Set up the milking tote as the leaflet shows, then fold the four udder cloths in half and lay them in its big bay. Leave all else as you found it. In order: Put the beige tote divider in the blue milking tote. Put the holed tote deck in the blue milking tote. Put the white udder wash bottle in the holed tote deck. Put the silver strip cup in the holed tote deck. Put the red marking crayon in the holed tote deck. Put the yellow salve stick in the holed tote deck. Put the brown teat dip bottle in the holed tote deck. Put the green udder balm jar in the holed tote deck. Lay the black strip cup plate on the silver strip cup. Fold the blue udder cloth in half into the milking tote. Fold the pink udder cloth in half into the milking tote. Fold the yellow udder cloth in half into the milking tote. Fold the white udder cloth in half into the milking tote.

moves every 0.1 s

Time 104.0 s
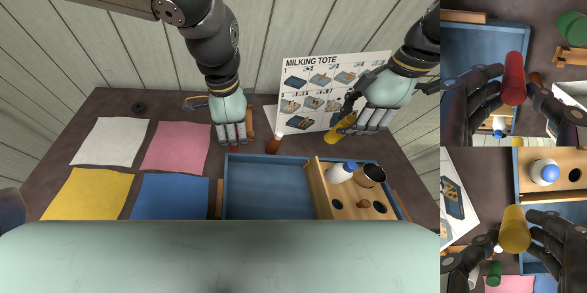C558 R584576317500600500494500400033t500475645i523523646m500526647r477522646e630500259 L511581313523597499506500600026t500523645i523481647m500478647r477481647e421496305 E500558

B472437499
B472435499
B472436500
B472436500
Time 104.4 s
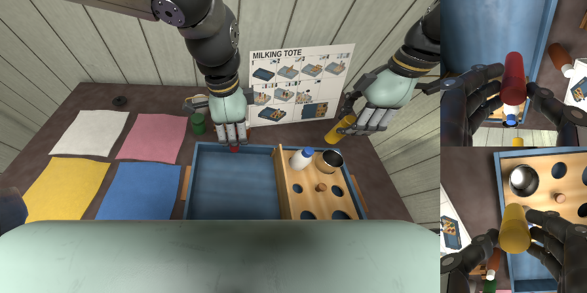C558 R584576318500600500494500400033t500475645i523523646m500526647r477522646e628500260 L511581313522597499506500600026t500523645i523481647m500478647r477481647e420496306 E500558

B472437500
B474441500
B476445500
B477447500
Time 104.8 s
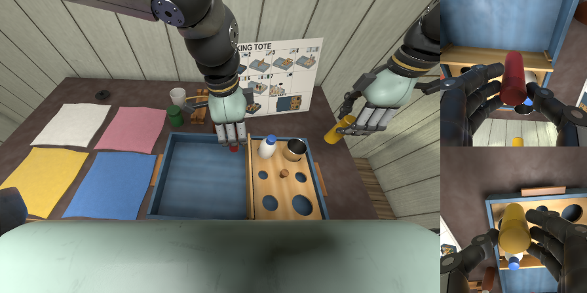C558 R584576318500600500494500400033t500475645i523523646m500526647r477522646e629499260 L511581313522597499506500600026t500523645i523481647m500478647r477481647e420496306 E500558

B480454500
B482459499
B485467499
B488474500
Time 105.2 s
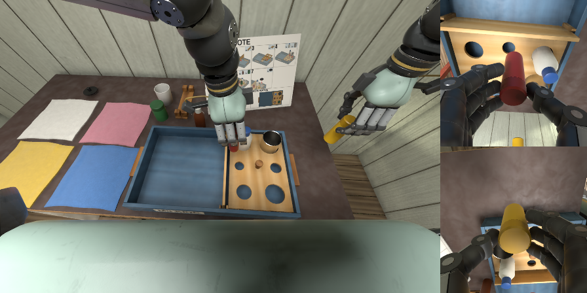C558 R584576318499600500494500400033t500475645i523523646m500526647r477522646e628499260 L510581313522598499506500600026t500523645i523481647m500478647r477481647e419496306 E500558

B492480500
B496489500
hold
hold
